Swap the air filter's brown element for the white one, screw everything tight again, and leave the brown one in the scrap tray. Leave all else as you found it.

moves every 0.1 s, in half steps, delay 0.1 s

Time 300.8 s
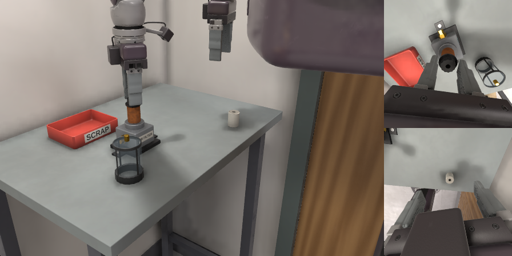C525 R518550473500600500532500595094e526424460 L466568438499600500528500404037e492465391

L501498496500614498500
L500498498500614500500
L500498498500614500500
L502498498500612500500
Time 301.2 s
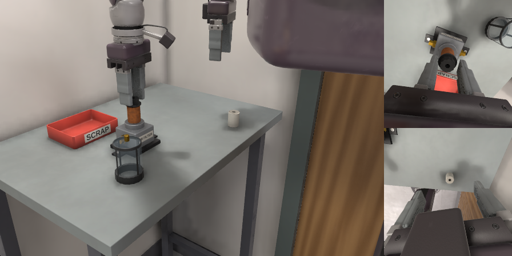C525 R518550473500600500532500595094e526424460 L466568437500600500447500415037e491465391

L503498497500614500500
L503498497500612500500
L501498496500614500500
L501498496500614500500
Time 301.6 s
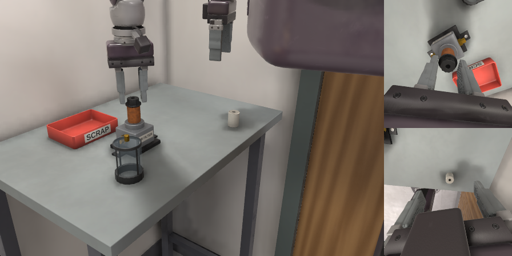C525 R518550473500600500532500595094e526424460 L466568437500600500401500483037e492465391

L500498498500612500500
L502498498500612500500
L503498497500612500500
L501498496500612500500
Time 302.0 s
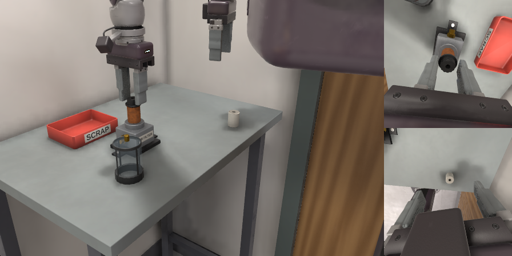C525 R518550473500600500532500595094e526424460 L466568437500600500421500562037e492465391

L500498498500596500500
L500498498500552500500
hold
hold
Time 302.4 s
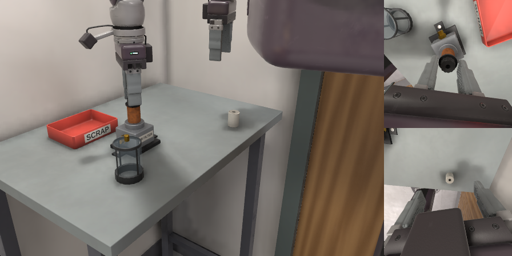C525 R518550473500600500532500595094e526424460 L466568437500600500466500594037e492466391

L503498497502500500463
hold
hold
hold
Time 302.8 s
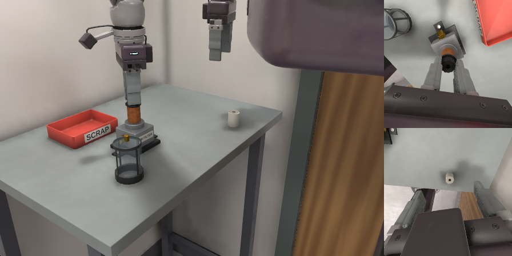C525 R518550473500600500532500595094e526424460 L466568437500600500466500594025e492465391

L501498496500496500500
L501498496500462500500
L501498496500418500500
L501498496500394500500
L501498494500388500500
